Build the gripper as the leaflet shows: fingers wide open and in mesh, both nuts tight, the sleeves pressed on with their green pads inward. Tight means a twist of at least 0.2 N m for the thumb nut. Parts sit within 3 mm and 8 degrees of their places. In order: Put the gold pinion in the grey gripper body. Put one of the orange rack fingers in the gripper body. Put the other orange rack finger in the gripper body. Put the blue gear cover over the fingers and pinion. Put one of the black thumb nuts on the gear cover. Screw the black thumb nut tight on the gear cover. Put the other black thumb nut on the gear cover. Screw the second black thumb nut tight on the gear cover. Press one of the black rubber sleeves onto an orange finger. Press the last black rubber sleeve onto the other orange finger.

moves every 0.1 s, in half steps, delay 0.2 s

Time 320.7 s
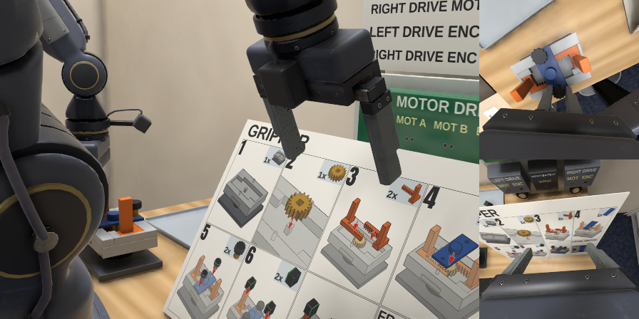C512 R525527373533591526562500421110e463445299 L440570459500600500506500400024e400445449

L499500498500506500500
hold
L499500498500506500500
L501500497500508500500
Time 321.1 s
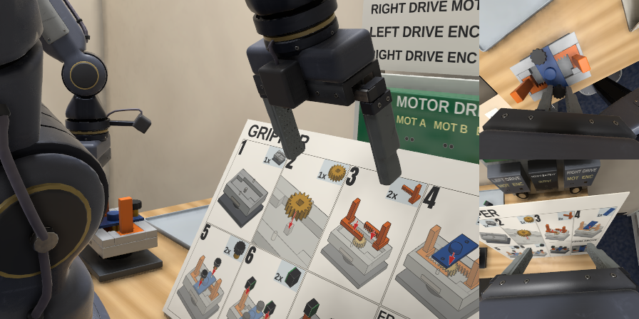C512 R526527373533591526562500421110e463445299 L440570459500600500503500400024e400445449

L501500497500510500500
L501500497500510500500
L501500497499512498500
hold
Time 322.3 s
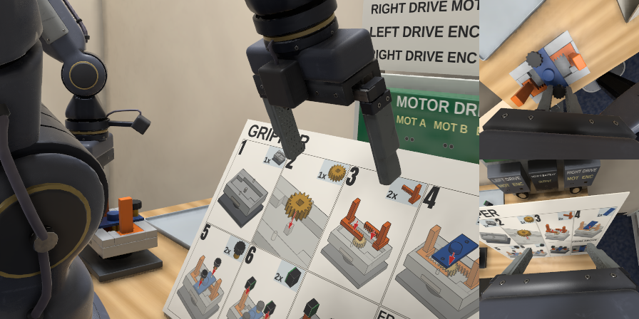C512 R525527373533591526562500421110e463445299 L440570459500600500492500400024e400445450

hold
L499502498500506500500
hold
L499502498500506500500
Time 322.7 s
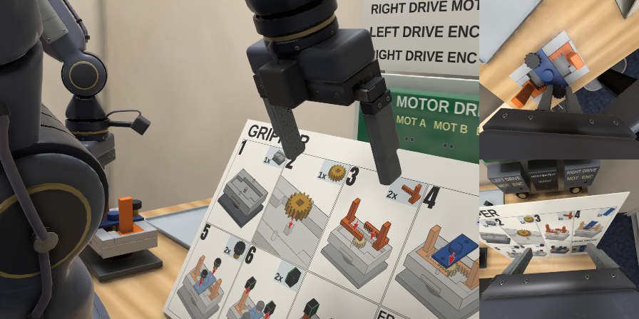C512 R525527373533591526562500421110e463445299 L440570459500600500488500401024e400445450

hold
L499500498500508500500
L499500498500510500500
L500500500500512500500
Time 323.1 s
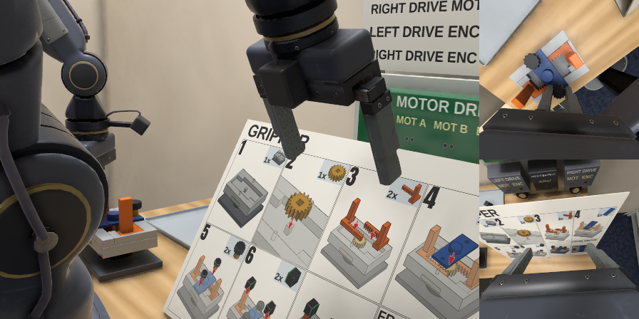C512 R525527373533591526562500421110e463445299 L440570459500600500485500401024e400445450

L500500500500512500500
L500500500500512500500
L500500500500512500500
hold
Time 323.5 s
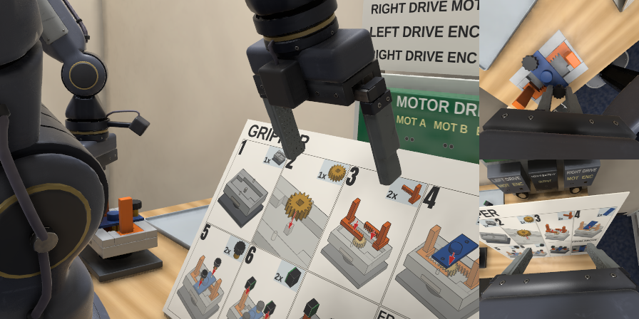C512 R525527373533591526562500421110e463445299 L440570459500600500478500402024e400445450

hold
hold
hold
hold
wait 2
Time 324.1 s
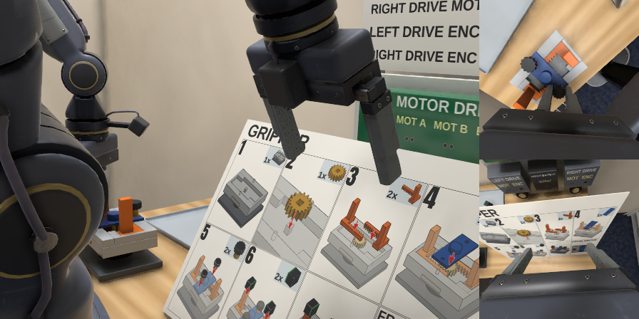C512 R525527373533591526562500421110e463445299 L440570459500600500474500403024e400446450

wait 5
L500500500500500500516
hold
hold
hold
L497500499
hold
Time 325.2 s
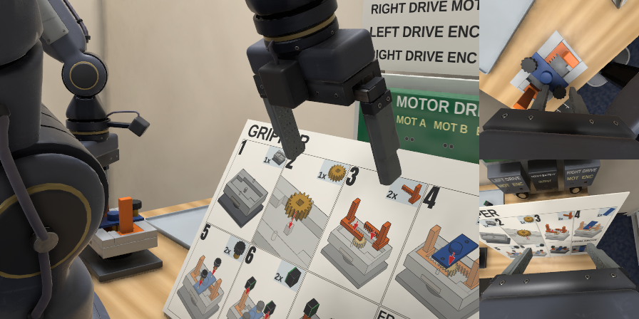C512 R526527373533591526562500421110e463445299 L440571459500600500474500403040e400446450

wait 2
L497486499
L497470499
L502454499
L511446502
L536450516500492500500
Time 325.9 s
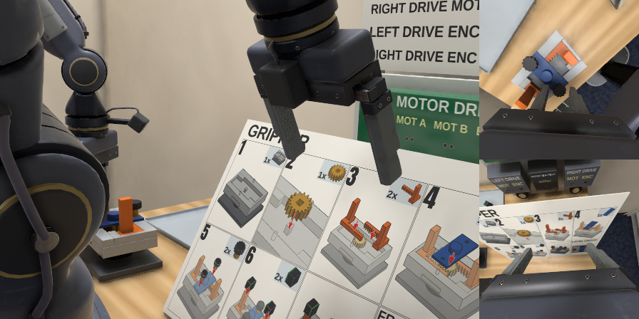C512 R526527373533591526562500421110e463445299 L440568459500600500474500403040e397445449

L561462531500482500500
L576480544500476500500
L580492549499474498500
L583498546499474498500
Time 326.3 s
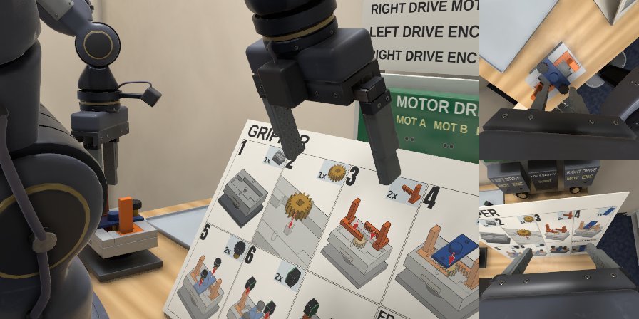C512 R525527373533591526562500421110e463445299 L447558462500600500480500402040e395444446

L585500539500476500500
L590508528500476500500
L594514518500474500500
L592522506499474498500
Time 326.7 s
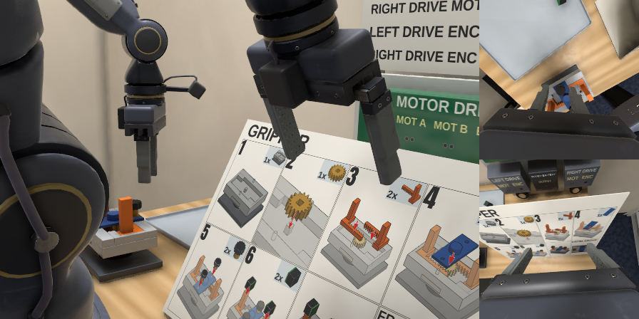C512 R526527373533591526562500421110e463445299 L464557472500600500498500400040e408447453

L593526497501474497500
L591526491502476499500
L593524491502476499500
L593524493499476498500
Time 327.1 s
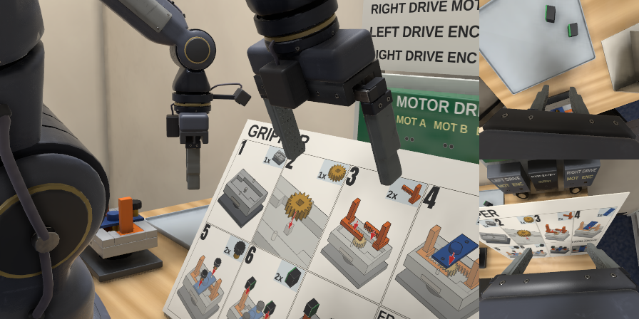C512 R526527373533591526562500421110e463445299 L483562474500600499516499401040e425454457

L590526496499476498500
L588534497499480498500
L580540496502486499500
L554548495502492499500
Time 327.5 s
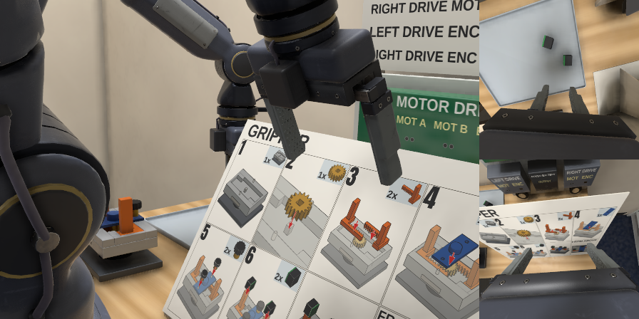C512 R526527373533591526562500421110e463445299 L502567473500600499533499405040e441462457

L526552495
L506548498
L498534501
L496518500
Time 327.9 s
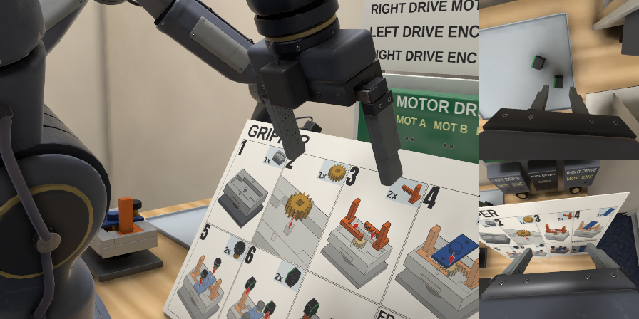C512 R526527373533591526562500421110e463445299 L514577472499600500539500408040e453472456

hold
hold
hold
hold
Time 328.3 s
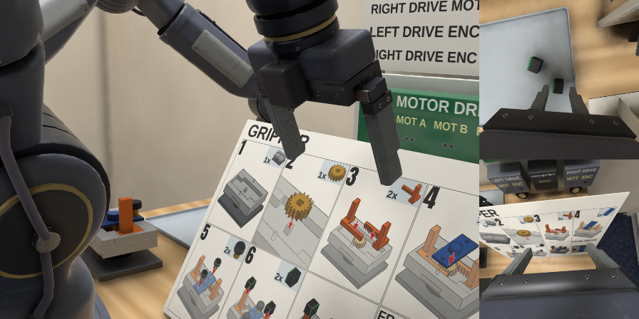C512 R526527373533591526562500421110e463445299 L514582472500600500539500408040e454475457

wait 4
L497506499500500500496
L495512498
L495520498
L495524498
L497526499
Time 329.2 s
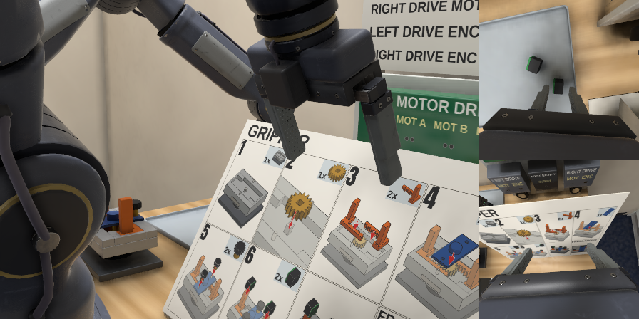C512 R526527373533591526562500421110e463445299 L514583472500600500539500408036e455475457

L498524501
L499518503
L498510501
L498504501
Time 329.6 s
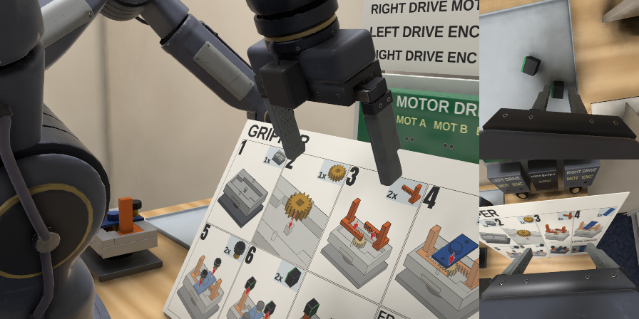C512 R526527373533591526562500421110e463445299 L514588471500600500539500408036e456478457

hold
hold
hold
L497498499499500498464
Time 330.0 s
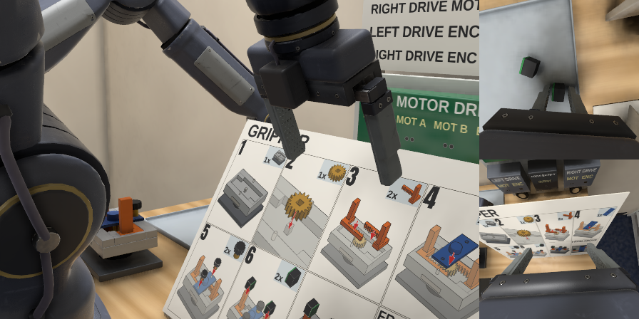C512 R526527373533591526562500421110e463445299 L514590472500600500539500408036e457479457

hold
hold
hold
hold
hold
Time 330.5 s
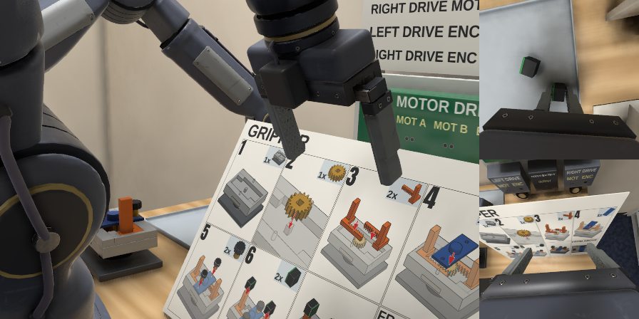C512 R526527373533591526562500421110e463445299 L514590472501600500539499408022e457479458

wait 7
L498488501
L496476501500498500500
L496456500
L491442499501496502500
L478428500500496500500
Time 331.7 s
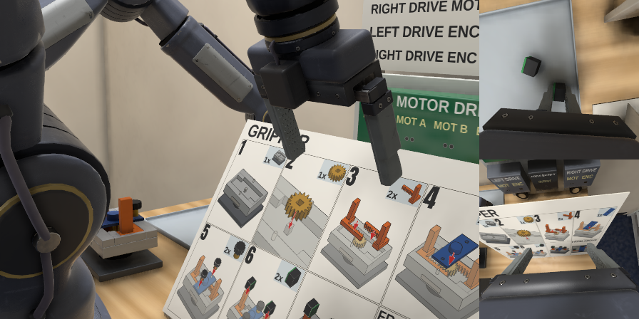C512 R526527373533591526562500421110e463445299 L514588472501600500539499408021e456477458

L462424501500494500500
L445432497500494500500
L431442494501494502500
L423452488501494502500
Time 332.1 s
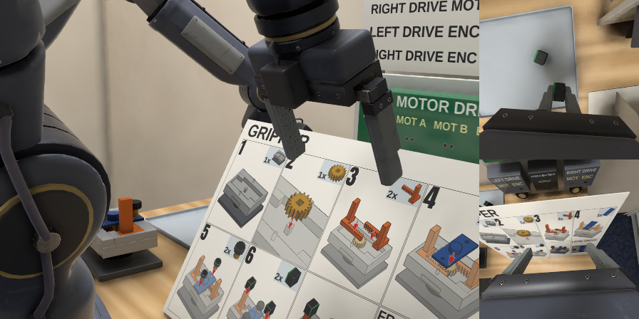C512 R526527373533591526562500421110e463445299 L510575472501600500542500409021e449468456

L420454487498494501500
L422456487498494501500
L419454488500494500500
L420458485501494502500
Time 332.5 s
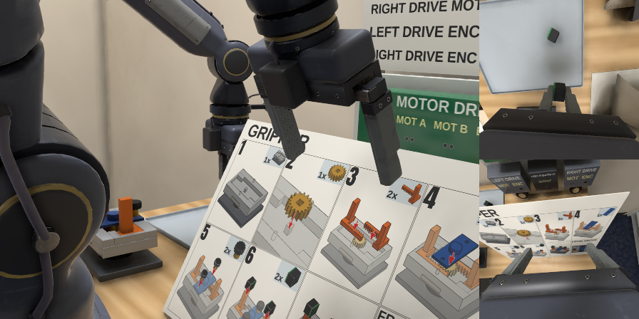C512 R526527373533591526562500421110e463445299 L495564470500600500546500411021e436457453

L418460482501494502500
L417470473499494503500
L419480466500494500500
L421490459500494500500
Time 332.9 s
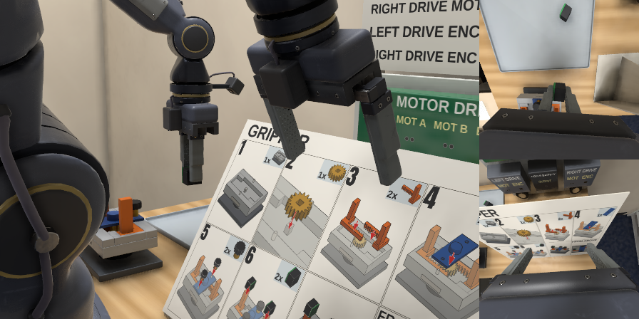C512 R526527373533591526562500421110e463445299 L479555467500600500550500413021e420448449

L429498454500494500500
L439504457499496503500
L448508464499496503500
L465512475
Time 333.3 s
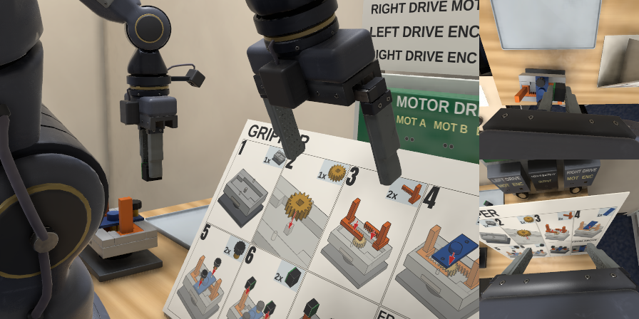C512 R526527373533591526562500421110e463445299 L464553459501600500554500416021e406443444

L478518482500498500500
L491512493
L495504498
hold
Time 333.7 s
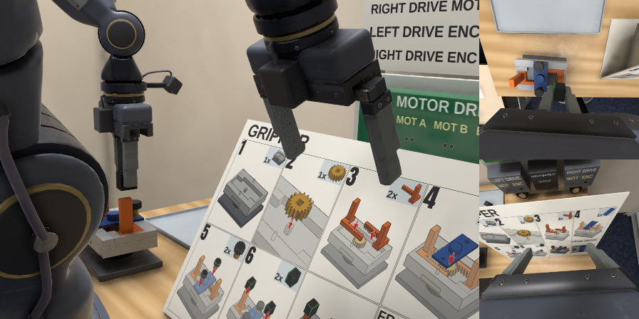C512 R526527373533591526562500421110e463445299 L456556454500600500555500417021e401442443

hold
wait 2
L500500500
hold
L500500500
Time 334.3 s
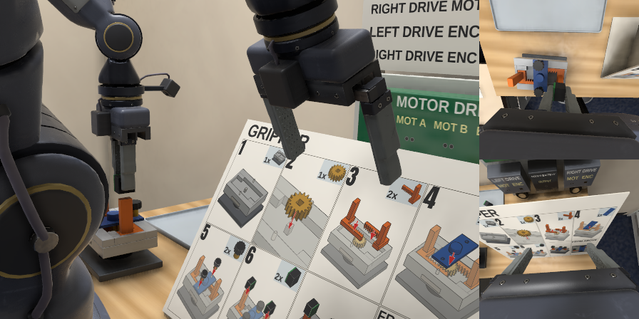C512 R526527373533591526562500421110e463445299 L455556453500600500555500417021e401442443

hold
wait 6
L497502499
L497504499500498500500
L499506498
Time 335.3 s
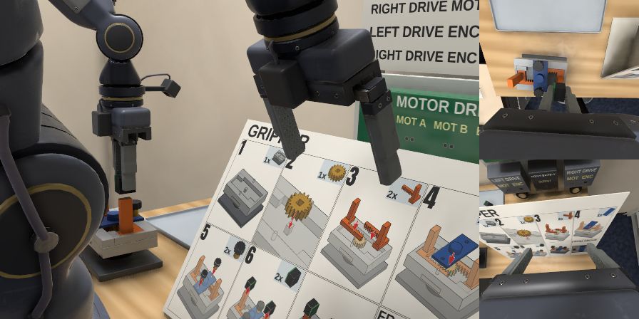C512 R526527373533591526562500421110e463445299 L455556454500600500555500417021e401442443

L499506498
L499506498
L499506498
L497506499
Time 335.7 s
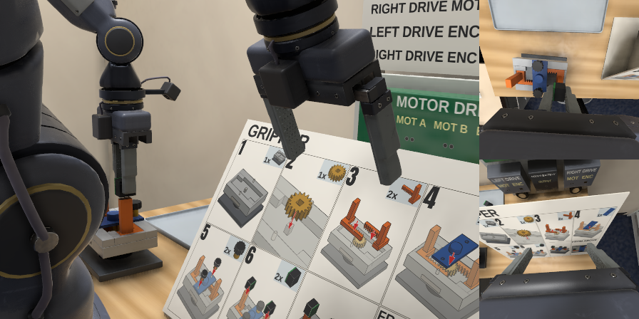C512 R526527373533591526562500421110e463445299 L455558453499600500556500417021e402443443

L497506499
L498504501
L500504500
L500504500
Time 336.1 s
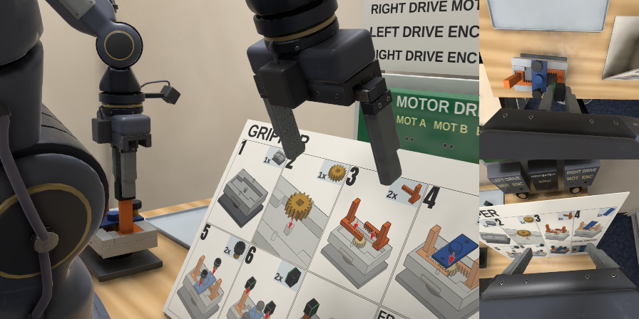C512 R526527373533591526562500421110e463445299 L455559453500600500556500417021e403443444

L500506500
L498504501
L497504499
hold
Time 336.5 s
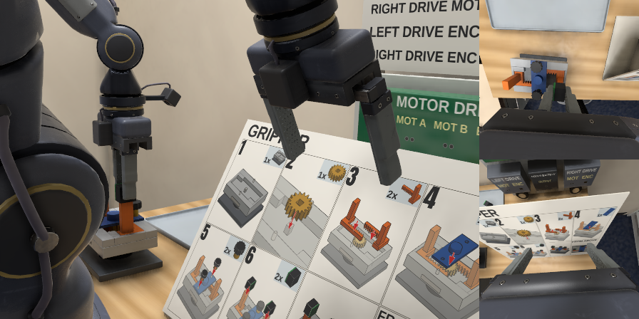C512 R526527373533591526562500421110e463445299 L456560453499600500556500417021e404443444

L499504498
L500504500
L500504500
L500502500
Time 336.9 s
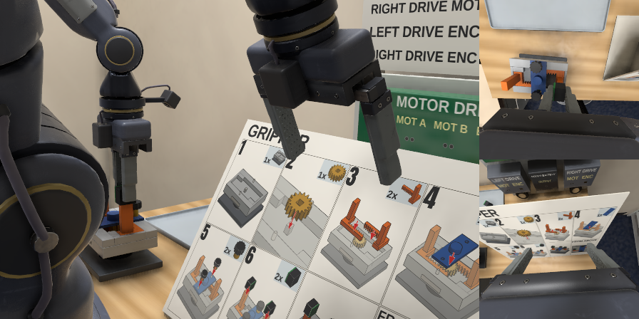C512 R526527373533591526562500421110e463445299 L455561453500600500556500417021e405443444

hold
hold
hold
hold
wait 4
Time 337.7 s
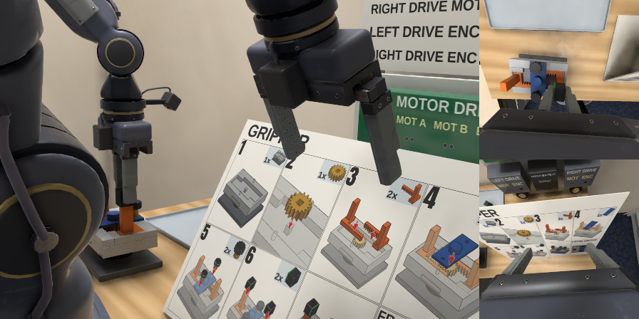C512 R526527373533591526562500421110e463445299 L456562453500600500556500417021e406443444

L499502498
L499506498
L499508498
L499508498
L497506499
L497506499
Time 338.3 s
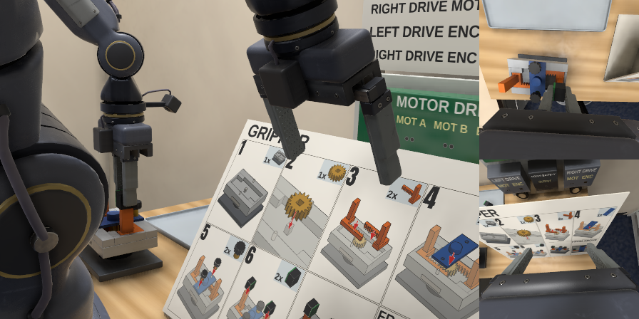C512 R526527373533591526562500421110e463445299 L456563453499600500556500417021e407444445

L497504499
L497502499
L498502501
L498504501
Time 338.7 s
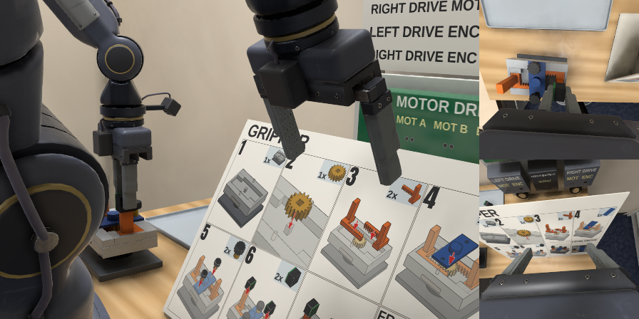C512 R526527373533591526562500421110e463445299 L456564453500600500556500417021e408444445

L498506501
L498506501
L498508501
hold
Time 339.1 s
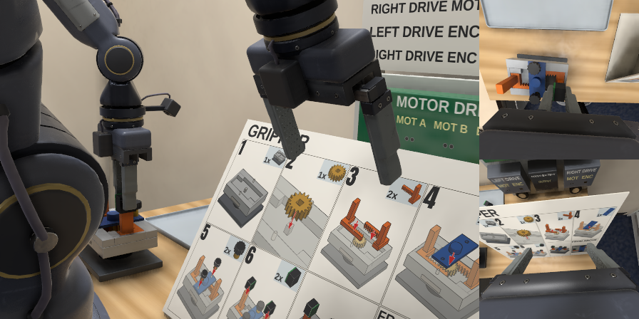C512 R526527373533591526562500421110e463445299 L455564453500600500556501417021e408444445

L498510501
L498512501
L498500501500500500500
hold
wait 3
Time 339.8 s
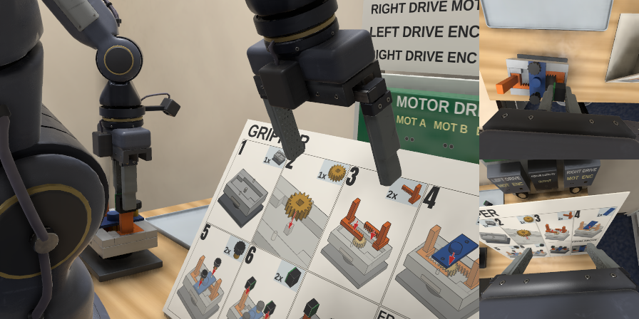C512 R526527373533591526562500421110e463445299 L455564453500600500556500417021e408444445

hold
hold
L499500498
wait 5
L500498500
hold
L500496500
hold
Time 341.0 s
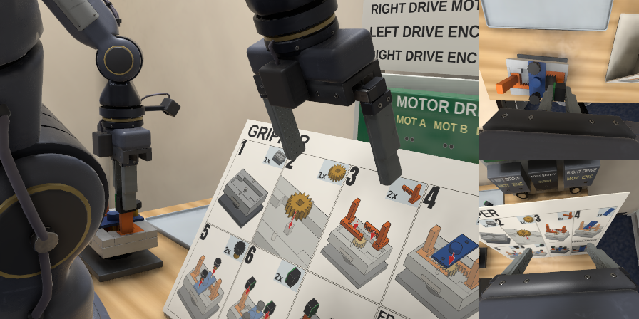C512 R526527373533591526562500421110e463445299 L455564453500600500556501417021e408444445

L497498499
hold
hold
hold
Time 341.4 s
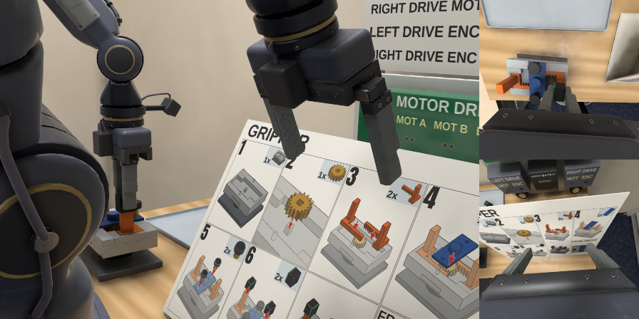C512 R526527373533591526562500421110e463445299 L455564453500600500556500417021e408444445

hold
hold
hold
L499498498
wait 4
L500498500500500500519
hold
hold
hold
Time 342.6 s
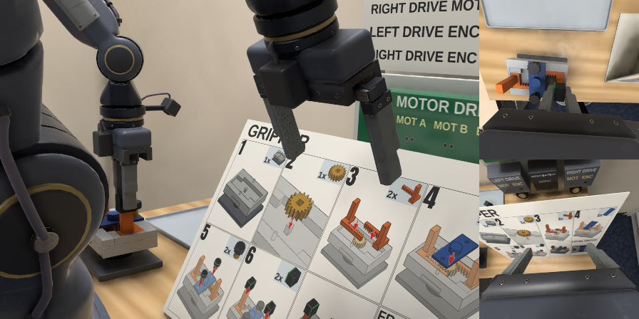C512 R526527373533591526562500421110e463445299 L456564453499600500556500417021e408444445

L497500499
hold
hold
hold
L500486500
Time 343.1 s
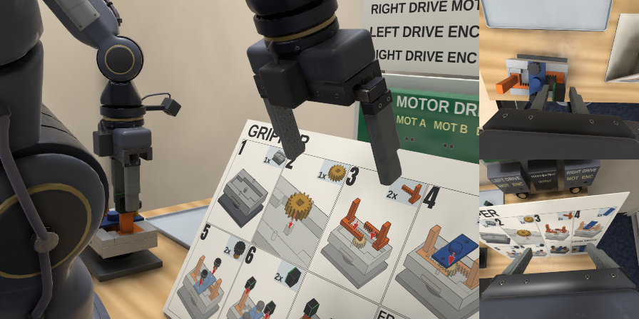C512 R526527373533591526562500421110e463445299 L456564453500600500556500417040e408444445

L501472502
L508456505
L518450513
L545466530500502500500
L571490548500504500500
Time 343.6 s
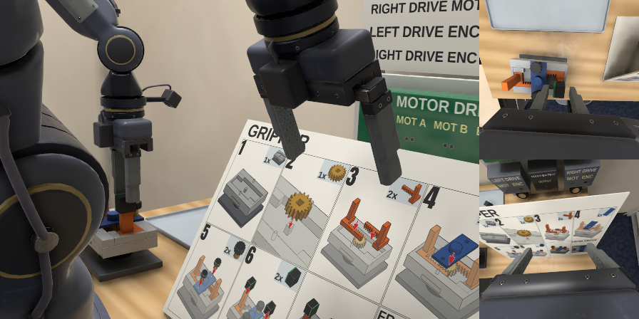C512 R526527373533591526562500421110e463445299 L456559454500600500556500417040e404443444

L584506554500512500500
L581506551500520500500
L579504551500524500500
L584506552499524498500
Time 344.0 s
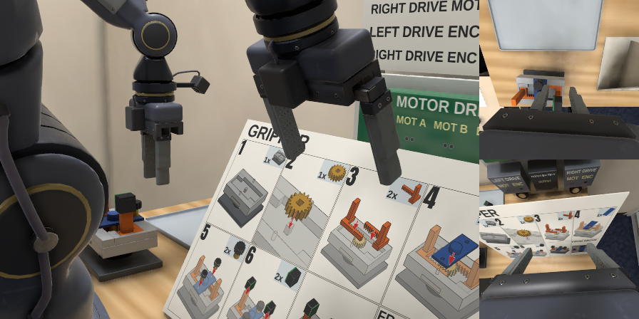C512 R526527373533591526562500421110e463445299 L469556462500600500553500415040e412445447

L587514549501524497500
L585522545502524499500
L584528541502524499500
L584534541499524498500
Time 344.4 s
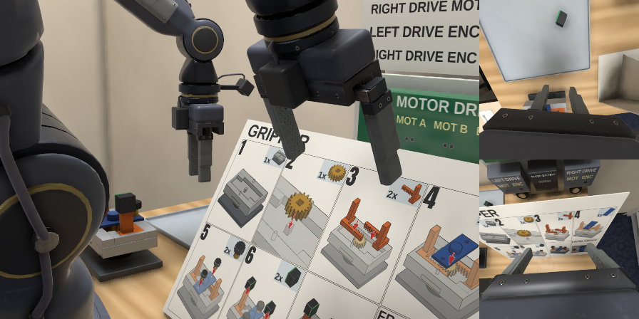C512 R526527373533591526562500421110e463445299 L486557472500600500538500407040e426452453

L584538541499524498500
L581538540502524499500
L580538536502522499500
L573542535501518497500
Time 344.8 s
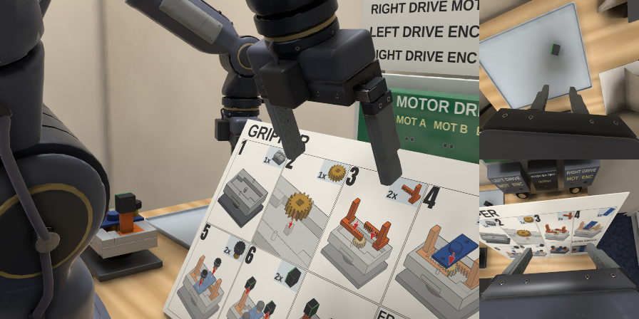C512 R526527373533591526562500421110e463445299 L504564481499600499522499402040e441465460

L550552524
L526558512
L508552504
L500536500
